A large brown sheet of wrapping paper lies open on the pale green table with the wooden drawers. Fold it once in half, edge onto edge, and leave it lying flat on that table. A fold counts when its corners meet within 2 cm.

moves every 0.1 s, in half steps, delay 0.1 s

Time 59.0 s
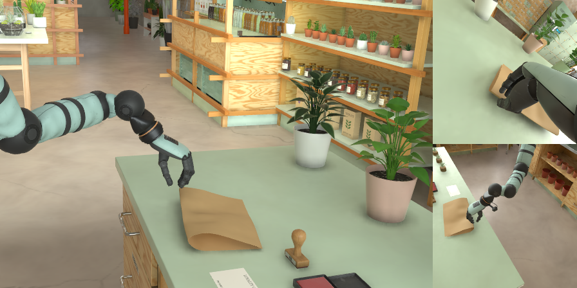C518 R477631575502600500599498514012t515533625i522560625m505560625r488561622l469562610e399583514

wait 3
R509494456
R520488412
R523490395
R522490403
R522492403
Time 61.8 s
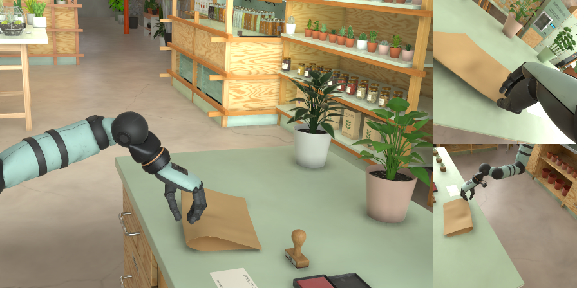C518 R486631523502600501599498514012t515533625i522560625m505560625r488561622l469562610e392597482

hold
hold
R497494542
R494486586
R495482606
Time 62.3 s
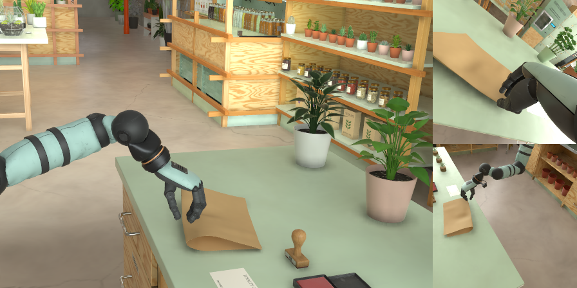C518 R486630529502600501599498514012t515533625i522560625m505560625r488561622l469562610e395595489

R493488600
R495492600
R495494600
R495498600
R494506598
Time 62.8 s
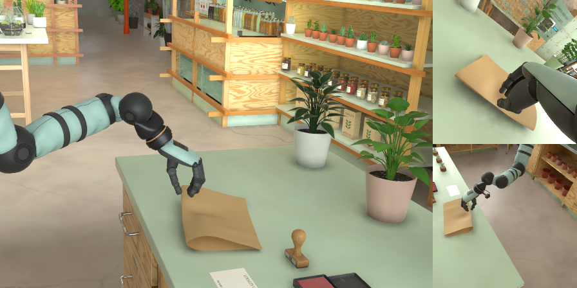C518 R485628555502600500599498514012t515533625i522560625m505560625r488561622l469562610e400588503

R490522590
R486538576
R481542542
R480538509
R478536493
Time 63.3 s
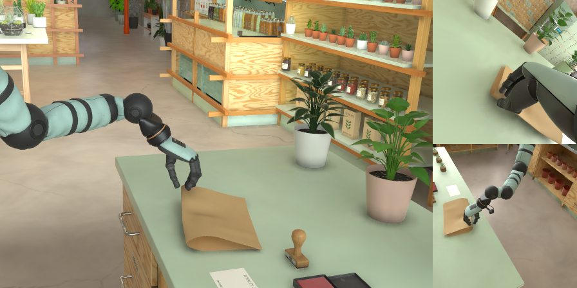C518 R481634577502600500599498514012t515533625i522560625m505560625r488561622l469562610e401581515

R480534495
R484530498
R488526498
R492518498
R496512498
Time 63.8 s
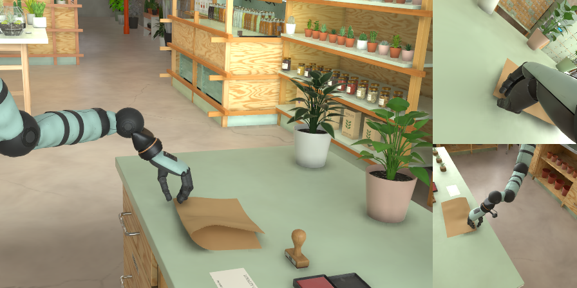C518 R476644576502600500599498514012t515533625i522560625m505560625r488561622l469562610e398585512

R500506500
hold
R500494500
R500486500
R500482500
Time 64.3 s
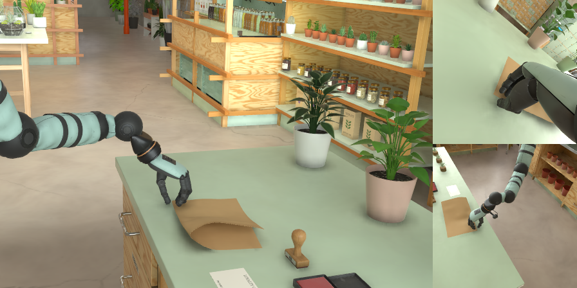C518 R476644576502600500599498514012t515533625i522560625m505560625r488561622l469562610e398585512

R500480500
R500478500
R500478502
R500476502
R500476500
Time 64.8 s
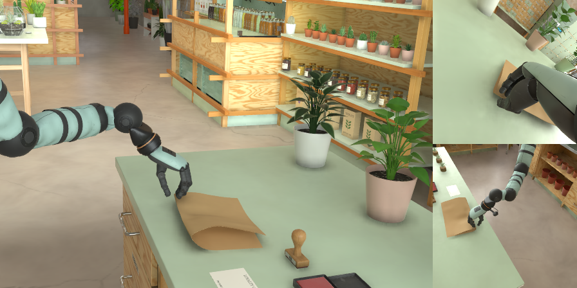C518 R476638576502600501599498514012t515533625i522560625m505560625r488561622l469562610e398584513

R500470500
R498466500
R498476500
hold
hold
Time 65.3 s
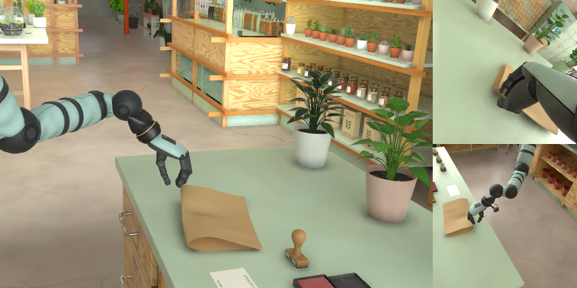C518 R476631576502600501599498514012t515533625i522560625m505560625r488561622l469562610e398583514

hold
hold
hold
hold
hold
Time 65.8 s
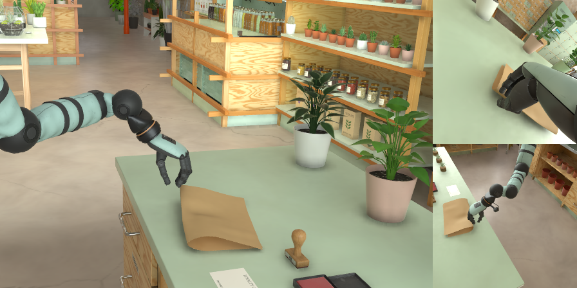C518 R476631576502600500599498514012t515533625i522560625m505560625r488561622l469562610e398583514

hold
R522494493500498494500t500497500i500503500m500503500r500503500l500502500
R544490485500496488500t500494500i501506500m500506500r499506500l499505500
R554492481502498488500t500492500i501508500m500509500r499508500l498507500
R550496483502498488500l499506500
R540512483502496490500
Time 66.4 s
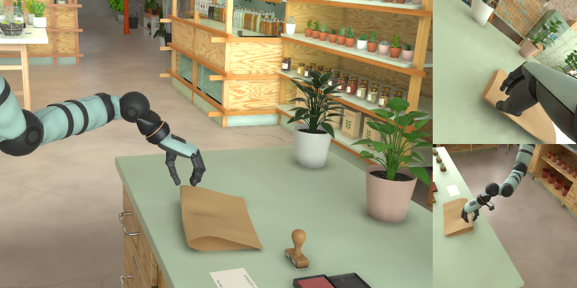C518 R485629573509600501598491516026t515527625i522567625m505568625r487568622l468568610e400583512

R526530485502498494500
R508536488
R494532496
R484534498
R484532500500498502500
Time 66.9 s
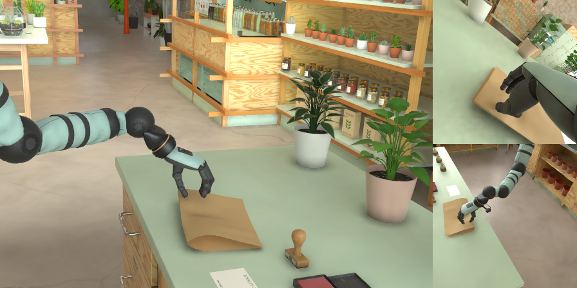C518 R489637570513599502598487517029t515525625i522569625m505570625r487569622l467570610e401586507

R488528500500500506500
R492524500498500510500
R496520500498500514500
R498518500498500516500
R490510498498498512500
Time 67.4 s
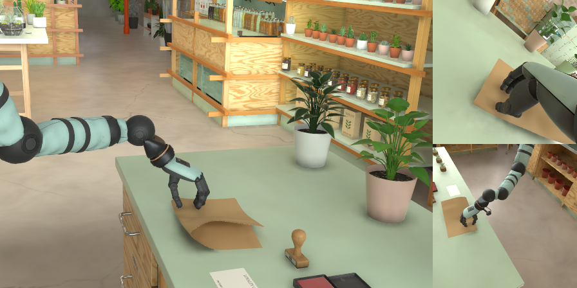C518 R486644570504600501598496517029t515525625i522569625m505570625r487569622l467570610e401586507

R478504493498496506500
R458504485500494502500
R444502481500490500500t500498500
R439504478500488500500
R439502478500488500500
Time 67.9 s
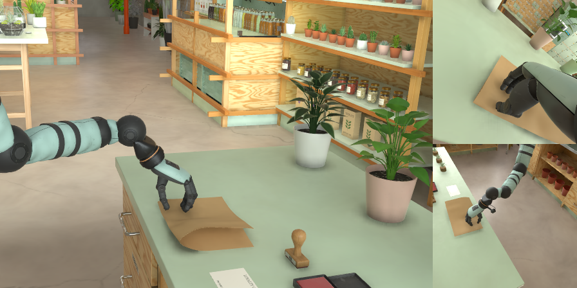C518 R475645566500600500597500525029t515526624i522569625m505570625r487569622l467570610e395591500

R439502478500488500500t500497500
R441502478500490500500
R448502483500494500500
R458502487
R472502491t500498500
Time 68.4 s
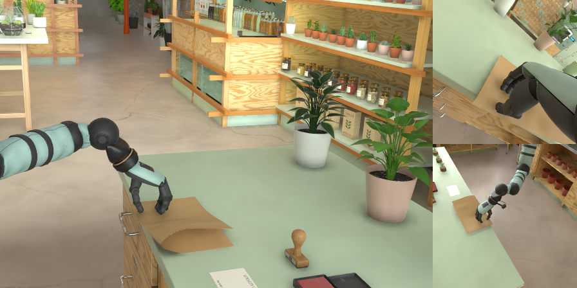C518 R460645561501600501595499531030t515524624i522569625m505570625r487569622l467570610e385596491

R480502493
R490502496
hold
Ri500501500
Rt500501500
Ri500499500r500499500l500499500
R498504498500500494500t500506499i500497499m500498499r500495500l501495500
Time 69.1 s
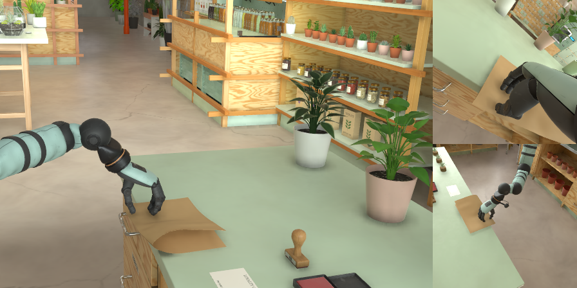C518 R458645560500600500595499531031t515523624i522569625m505570625r487569622l467570610e384597490

R496508498504500484500t501511498i500494499m500497499
R492510498509500476500t501511498r500496500l501496500
R490512496511498468500t501506499m500498500r500498500
R492514496511498466500t500502500r500498500l500498500
R494514496513500466500t500499500i500499500m500499501r500498500l500498500
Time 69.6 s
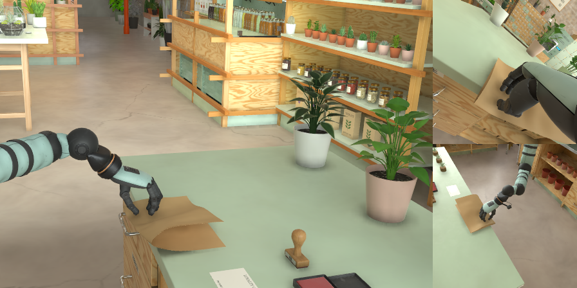C518 R457646560521597507592477531019t516532623i522565625m505567624r488564622l468565610e378599481

R496516498513500464500r500498500
R498518498511500464500t500498501r500498500l500498500
R502518498511500466500t499497501
R504516500511500468500i500501501
R504514500509500474500
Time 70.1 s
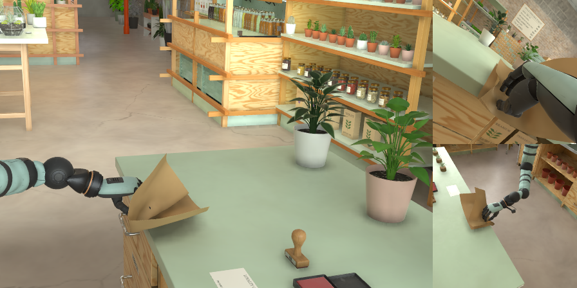C518 R457648560552584517580446527018t516530623i522564624m505563623r488560621l469562610e375600477

R506512500509500480500
hold
Rr500500501l500499500
R508508500500498500500
hold
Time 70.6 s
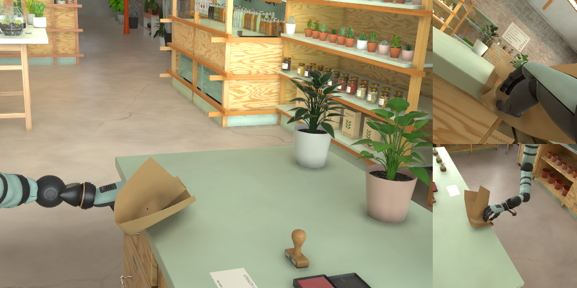C518 R457648560561576521572435524020t516529623i522562625m505566625r488559621l469561610e375600477

hold
hold
hold
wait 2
R508504500496500516500
R508500500489500530500t499498501
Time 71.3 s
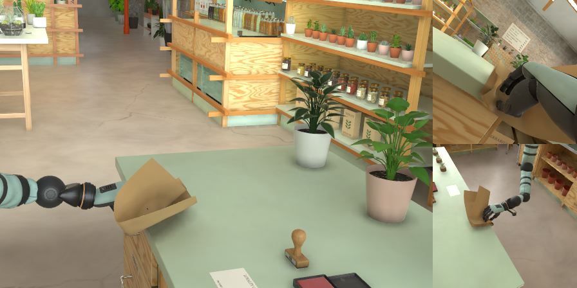C518 R457648560560577520573436525020t516529623i522563625m505566625r488559621l469561610e375600477

R506498500487500536500
R506498500489500536500
R506498500489500536500t500501500m500499500
R506496500487500538500
R506496500487500538500
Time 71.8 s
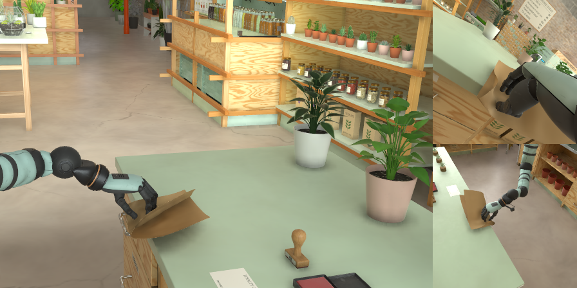C518 R457647560532594511589466530024t515527624i522564625m505566625r488560622l469561610e376600478

R506496500487500536500
R506496500487500534500
R506496500489500530500i500499500l500499500
R504498500493500520500
Rt500499500i500502500m500502500r499507500l499506500
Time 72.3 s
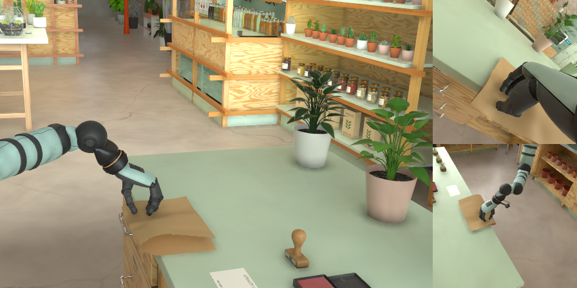C518 R458645560502600501595498532022t515528624i522564625m505565625r488560622l469560610e384597489

Rt500497500i501506500m500505500r499507499l498509500
Ri501507500r499507499l498509500
Rr500505500
Ri500504500
hold
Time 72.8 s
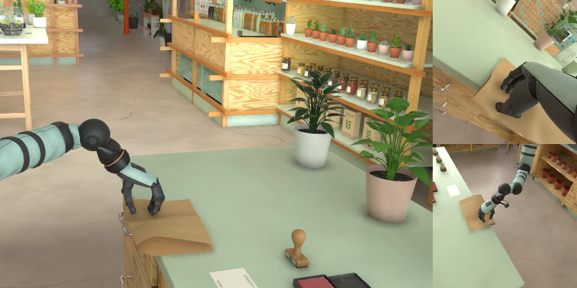C518 R457645560501600500595499532030t515525624i523570625m505570625r487569621l467570610e384597489

Rm500500501
hold
Ri500500501
Ri500498500
hold
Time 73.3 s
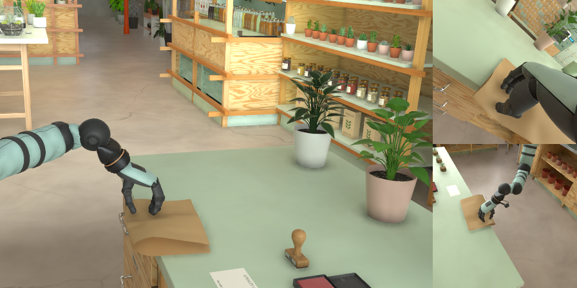C518 R458645560501600500595499532030t515525624i523571626m505569625r487570622l467570610e384597489

Ri500498500
hold
hold
hold
Ri500499500
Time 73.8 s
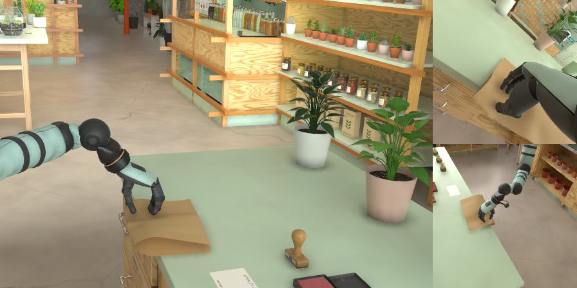C518 R458645560501600500595499532030t515525624i523570626m505569625r487570622l467570610e384597489

hold
Rm500501500
hold
hold
hold
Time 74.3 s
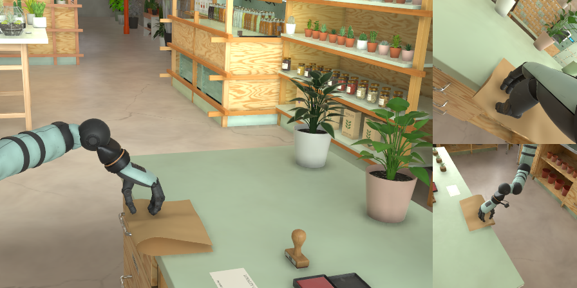C518 R458645560501600501595499532030t515525624i522570626m505569625r487570622l467570610e384597489

hold
hold
hold
Ri500499499
hold
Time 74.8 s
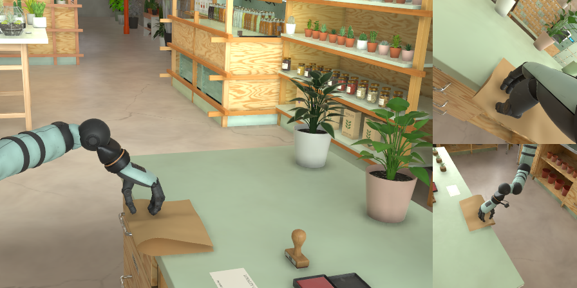C518 R458645560501600501595499532030t515525624i522570626m505569625r487570622l467570610e384597489

Rm500501501
hold
Ri500500501
hold
hold
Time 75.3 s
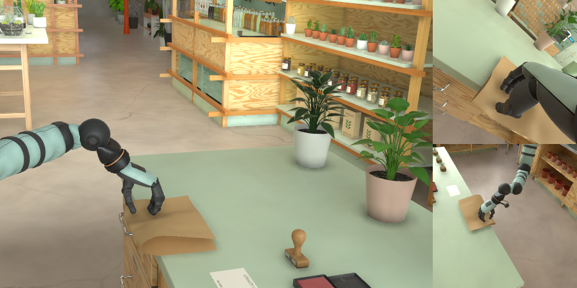C518 R458645560501600500595499532029t515525624i522569625m505569625r487570622l467570610e384597489

Ri500501500
hold
Rm500502500
hold
hold
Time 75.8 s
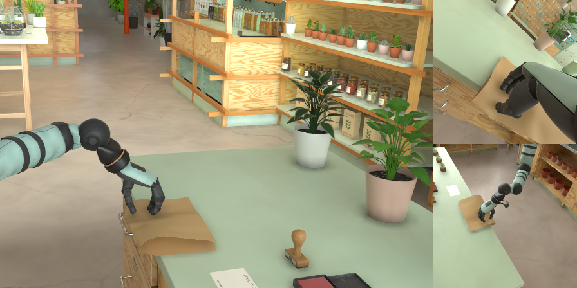C518 R458645560501600500595499532030t515525624i522569625m505569625r487570622l467570610e384597489

hold
hold
hold
hold
Rm500500501
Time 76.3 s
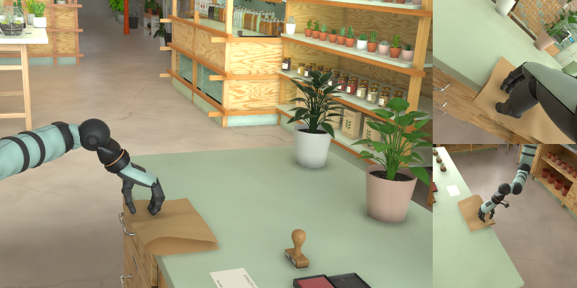C518 R458645560501600500595499532030t515525624i522569625m505570625r487570622l467570610e384597489

hold
hold
hold
hold
hold
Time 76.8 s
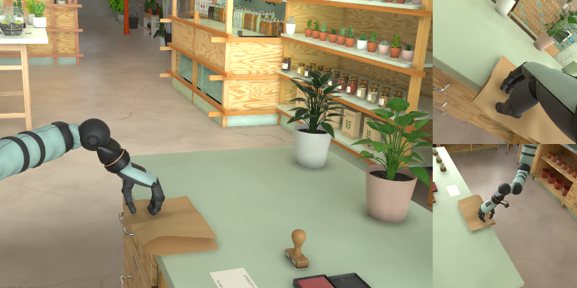C518 R458645560501600500595499532029t515525624i522569625m505569626r487570622l467570610e384597489

Rm500501500
hold
hold
hold
hold
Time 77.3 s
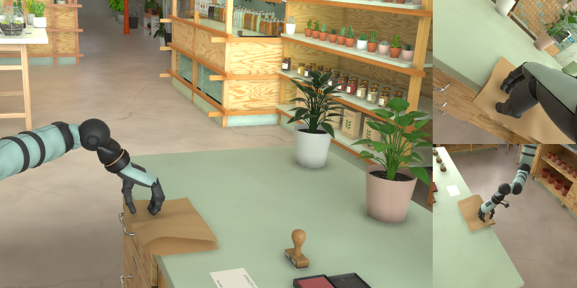C518 R458645560501600500595499532030t515525624i522569625m505570625r487570622l467570610e384597489

hold
R502502500
R510502502
R520502507500500502500
R532502513
R540502517500498500500
R549502525500496500500
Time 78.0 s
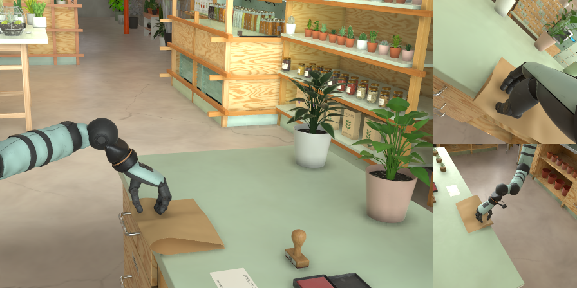C518 R463645563500600500595499532030t515524624i522569625m505569625r487570622l467570610e386596492

R555504529500494500500
R559504533500492500500t500501500m500499500
R559504531500494500500
R553504529500496498500
R543504523500496498500
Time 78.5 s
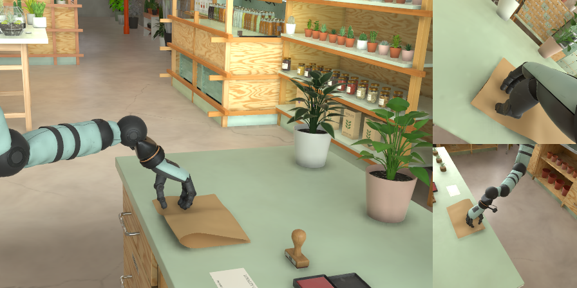C518 R478645571500600500593500537031t515523624i522569625m505569625r487570622l467570610e397591500

R530504517t499502500
R518502510
R508492504
R502480500
R500468500
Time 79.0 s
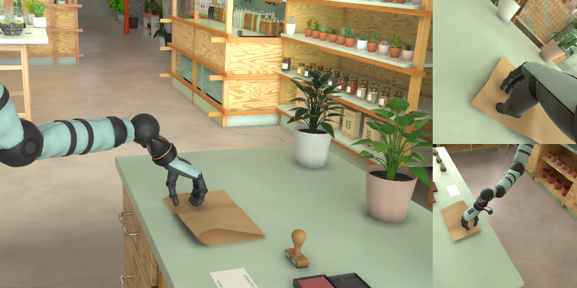C518 R484644574500600500592500538029t514525624i522570625m505569625r487570622l467570610e402587505

R500462500t501499500
R494448500502502498500
R488442498502504496500
R490464498502502496500
hold
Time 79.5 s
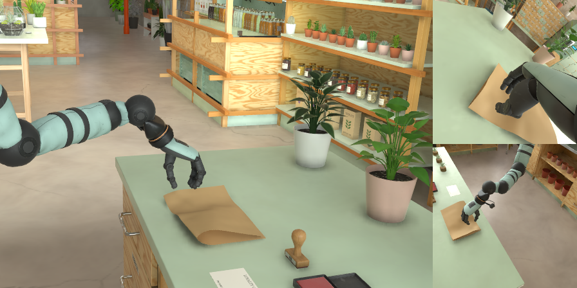C518 R482631574503600502593497537030t515524624i523570625m505569625r487570622l467570610e401587505

R500500498
hold
R496496502t500499500i500501500m500502500r500502500l500501500
R482482510502502492500t500495500i500505500m500506500r500505500l499505500
R468464519504502484500t500492500i501508500m500509500r499508500l498508500
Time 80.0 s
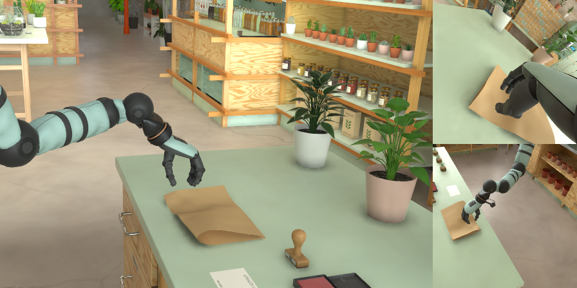C518 R481629575506600503593494536034t515523625i523571625m505571625r487572622l467572610e399587506

R455462521504502484500t500490500i501510500m500510500r499510500l498509500
R451464521506502484500t500489500i501510500m500510500r499510500l498509500
R448470519506502484500t500489500i501510500m500510500r499510500l498510500
R446474519504502484500t500489500i501510500m500511500r499510500l498509499
R445474521504502484500t500489500i501511500m500511500r499511500l498508498
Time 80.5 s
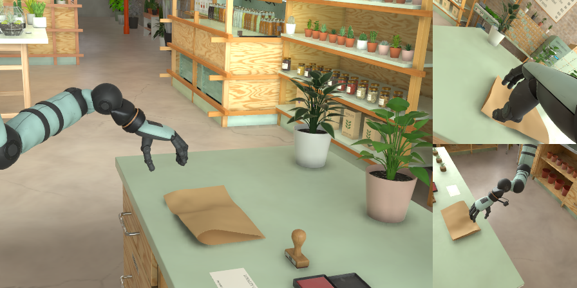C518 R469620580520598508592479534064t515508625i524586626m505586625r486586622l463587609e391589506

R441478521504504484500t500489500i501511500m500511500r499511500l498508497
R442482519504504484500t500489500m500510500r499510500l498508496
R442482519506502484500t500490499i501506500m500510500r499508500l498508496
R442482519506502484500t500493499i501506500m500507500r499507500l499506497
R446486517504502486500i501505499
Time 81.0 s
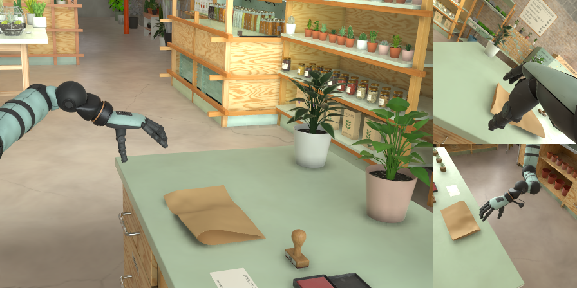C518 R453613585535593512588462530096t515491624i526602626m505604626r484603622l461598605e381591506

R468492511
hold
R500500502
hold
R500500500
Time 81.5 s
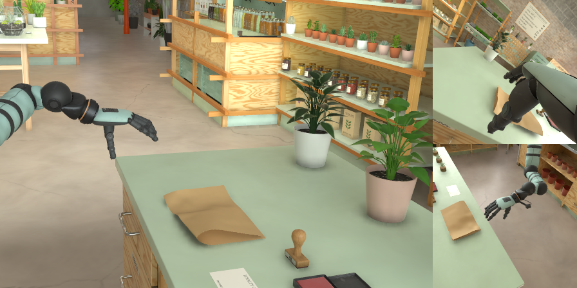C518 R447612588540591513586458529096t515488623i526605625m505606626r484606622l460602603e377591507

hold
hold
hold
hold
hold
